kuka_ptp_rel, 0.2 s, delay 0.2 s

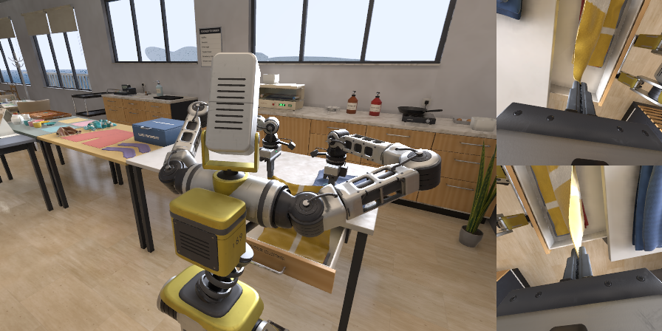R joints 123 51 -110 111 -69 87 -33, 402 -209 1003, 3 2 -100, 100 0 3, 2. L joints 125 21 -109 99 -59 80 -20, 403 43 1019, 2 -2 -100, -100 0 -2, 2. Torso joints 349. Base. Camera -493 -358 1448, 81 46 -37, 50 -87 1

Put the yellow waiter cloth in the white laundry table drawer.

R: PTP_REL {A1 -0.69, A2 1.19, A3 -0.54, A4 3.08, A5 -1.04, A6 -0.89, A7 1.77}
R: GRIP(0.5)
L: PTP_REL {A1 -0.43, A2 0.58, A3 -0.39, A4 2.99, A5 -0.66, A6 -1.49, A7 1.97}
L: GRIP(0.0)
